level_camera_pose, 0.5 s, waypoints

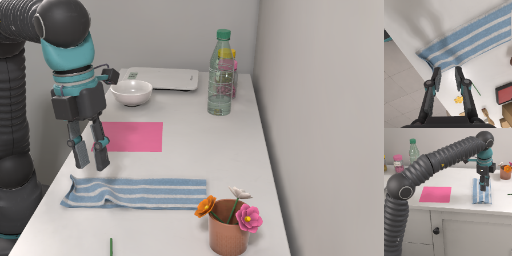R -160 383 663, 13 99 -5, 92 -14 -38, 29. Camera 460, 1 43 90, 100 -3 0
R460596416513599495592486462029

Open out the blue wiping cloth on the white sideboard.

R481595412501600499557499418029
